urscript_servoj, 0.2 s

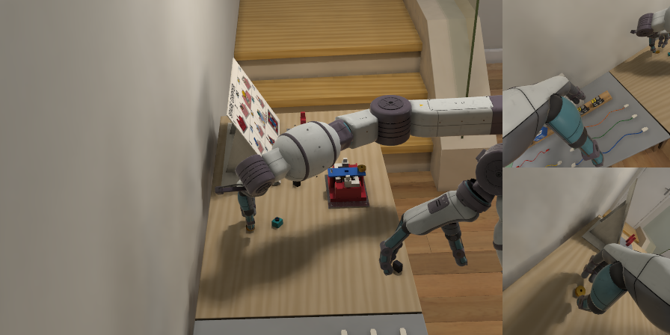R joints 125 8 -92 43 58 -106 115, 990 -131 46, 0 0 -100, 10 -99 0, 41, tips 21 27 153, 34 88 155, 9 89 155. L joints 97 64 -11 117 74 -114 31, 614 432 350, 0 0 -100, -100 0 0, 119, tips 21 14 152, 30 -130 154, 6 -130 154. Torso joints 285. Base. Camera 872 1468 1257, 5 -84 -54, -100 -2 -7
servoj([2.1802, 0.1421, -1.6000, 0.7581, 1.0076, -1.8440, 2.0124]) # right
rq_move(167) # right
set_thumb([0.021, 0.027, 0.153]) # right
set_index([0.034, 0.088, 0.155]) # right
set_middle([0.009, 0.089, 0.155]) # right
servoj([1.6915, 1.1109, -0.1919, 2.0373, 1.2916, -1.9823, 0.5497]) # left
rq_move(0) # left
set_thumb([0.021, 0.014, 0.152]) # left
set_index([0.030, -0.130, 0.154]) # left
set_middle([0.006, -0.130, 0.154]) # left
set_torso([0.285])
set_base([0.000, 0.000, 0.0000])

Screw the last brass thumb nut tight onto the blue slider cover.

servoj([2.1612, 0.1404, -1.5979, 0.7575, 0.9975, -1.8324, 2.0222]) # right
rq_move(166) # right
set_index([0.034, 0.089, 0.155]) # right
set_base([0.000, 0.000, -0.0001])
